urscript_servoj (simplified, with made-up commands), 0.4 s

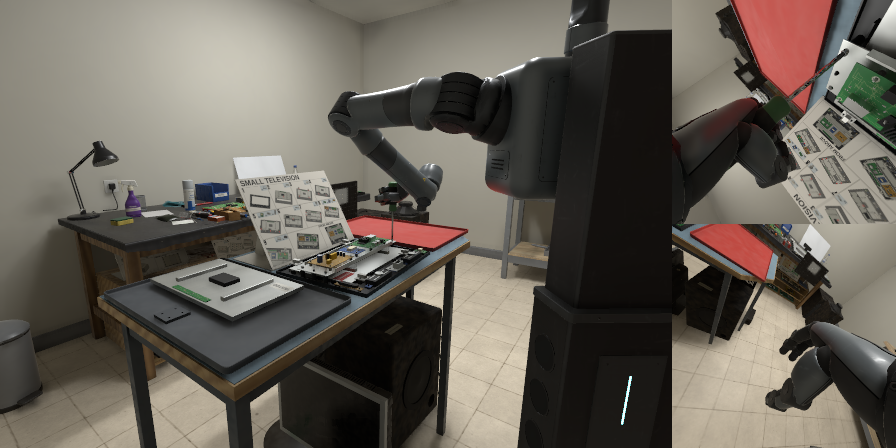R joints -36 105 3 84 -27 44 103, 470 -517 183, 0 0 -100, 84 54 0, 63, tips 16 7 123, 27 86 125, 6 86 125, -16 86 121. L joints 75 66 -109 115 13 -94 37, 567 342 173, 13 97 -21, -93 19 30, 0, tips 23 -35 95, 24 -40 68, 6 -39 66, -13 -35 58. Torso joints 737. Base. Camera -683 453 370, 98 1 -22, 1 -100 -1
right: servoj([-0.6231, 1.8314, 0.0569, 1.4591, -0.4643, 0.7700, 1.7943])
right: rq_move(89)
right: set_thumb([0.016, 0.007, 0.123])
right: set_index([0.027, 0.086, 0.125])
right: set_middle([0.006, 0.086, 0.125])
right: set_ring([-0.016, 0.086, 0.121])
left: servoj([1.3020, 1.1582, -1.9082, 2.0078, 0.2345, -1.6471, 0.6532])
left: rq_move(255)
left: set_thumb([0.023, -0.035, 0.095])
left: set_index([0.024, -0.040, 0.068])
left: set_middle([0.006, -0.039, 0.066])
left: set_ring([-0.013, -0.035, 0.058])
set_torso([0.737])
set_base([0.000, 0.000, 0.0000])

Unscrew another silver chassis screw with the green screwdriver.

right: servoj([-0.6194, 1.8351, 0.0500, 1.4599, -0.4591, 0.7687, 1.7923])
right: rq_move(90)
right: set_thumb([0.017, 0.008, 0.123])
right: set_index([0.027, 0.085, 0.125])
right: set_middle([0.006, 0.087, 0.125])
left: servoj([1.2601, 1.0332, -1.7892, 1.8906, 0.4761, -1.8924, 0.7299])
left: set_thumb([0.023, -0.036, 0.094])
left: set_index([0.024, -0.041, 0.066])
left: set_middle([0.006, -0.042, 0.062])
left: set_ring([-0.013, -0.036, 0.056])
set_base([0.000, 0.000, 0.0002])
